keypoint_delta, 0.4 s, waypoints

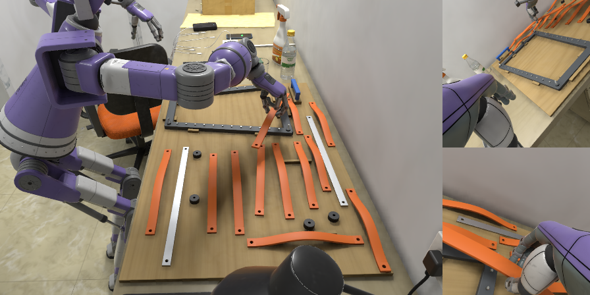R 155 598 977, 1 100 -1, 92 -1 -40, 19, tips 15 30 124, 24 64 125, 6 65 125, -10 36 62. L -334 493 1424, 0 100 0, -96 0 29, 96, tips 15 12 123, 21 -106 124, 4 -106 125, -13 -107 122. Base. Camera 1479, -2 61 79, 100 3 0

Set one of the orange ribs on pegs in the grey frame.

R520504647513499488490499516t501512497i499494499m499495497r500500500 L500500500500500500500500500 B500500500
